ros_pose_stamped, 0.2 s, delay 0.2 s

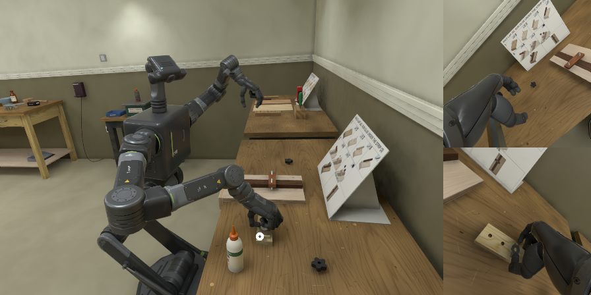R 490 -267 887, 0 0 -100, 99 11 0, 14, tips 17 27 106, 17 68 107, 6 43 74, -10 40 66, -21 39 60. L 348 311 1162, 0 0 -100, -100 7 0, 49, tips 15 -15 125, 23 -79 125, 6 -79 125, -10 -40 66, -21 -39 60. Base. Camera 593 -993 1466, -28 89 -37, 96 27 -7
right_pose: {position: {x: 0.4897, y: -0.2666, z: 0.8867}, orientation: {x: -0.668, y: -0.744, z: 0.002, w: 0.001}}
right_gripper: {position: 0.0141}
right_thumb: {thumb_x: 0.0167, thumb_y: 0.0265, thumb_z: 0.1062}
right_index: {index_x: 0.0173, index_y: 0.0678, index_z: 0.1074}
right_middle: {middle_x: 0.0061, middle_y: 0.0434, middle_z: 0.0741}
right_ring: {ring_x: -0.0099, ring_y: 0.0402, ring_z: 0.0662}
right_little: {little_x: -0.0208, little_y: 0.0395, little_z: 0.0597}
left_pose: {position: {x: 0.3484, y: 0.3111, z: 1.1616}, orientation: {x: -0.680, y: 0.733, z: 0.001, w: 0.000}}
left_gripper: {position: 0.0494}
left_thumb: {thumb_x: 0.0152, thumb_y: -0.0146, thumb_z: 0.1247}
left_index: {index_x: 0.0235, index_y: -0.0789, index_z: 0.1252}
left_middle: {middle_x: 0.0064, middle_y: -0.0790, middle_z: 0.1250}
left_ring: {ring_x: -0.0101, ring_y: -0.0401, ring_z: 0.0658}
left_little: {little_x: -0.0211, little_y: -0.0388, little_z: 0.0596}
base: {forward: 0.0000, left: 0.0000, turn_left: 0.000}

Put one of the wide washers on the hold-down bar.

right_pose: {position: {x: 0.4893, y: -0.2666, z: 0.8783}, orientation: {x: -0.669, y: -0.743, z: 0.001, w: 0.001}}
right_gripper: {position: 0.0140}
right_thumb: {thumb_x: 0.0168, thumb_y: 0.0264, thumb_z: 0.1062}
right_index: {index_x: 0.0173, index_y: 0.0678, index_z: 0.1071}
right_middle: {middle_x: 0.0061, middle_y: 0.0434, middle_z: 0.0737}
right_ring: {ring_x: -0.0099, ring_y: 0.0402, ring_z: 0.0655}
right_little: {little_x: -0.0205, little_y: 0.0395, little_z: 0.0590}
left_pose: {position: {x: 0.3479, y: 0.3111, z: 1.1618}, orientation: {x: -0.680, y: 0.733, z: 0.001, w: 0.001}}
left_gripper: {position: 0.0491}
left_thumb: {thumb_x: 0.0149, thumb_y: -0.0145, thumb_z: 0.1249}
left_index: {index_x: 0.0235, index_y: -0.0788, index_z: 0.1252}
left_ring: {ring_x: -0.0101, ring_y: -0.0401, ring_z: 0.0654}
left_little: {little_x: -0.0209, little_y: -0.0388, little_z: 0.0597}
base: {forward: -0.0001, left: -0.0001, turn_left: 0.000}
